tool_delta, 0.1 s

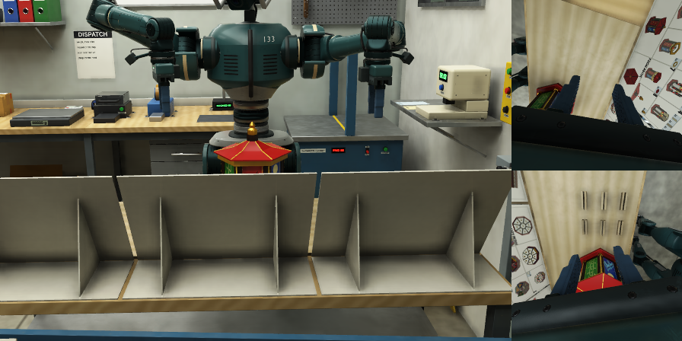R -256 257 1547, 0 100 0, -27 0 96, 50. L 306 256 1437, 0 100 1, 6 1 -100, 51. Base. Camera 597, 0 28 96, 100 1 0

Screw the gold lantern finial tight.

done
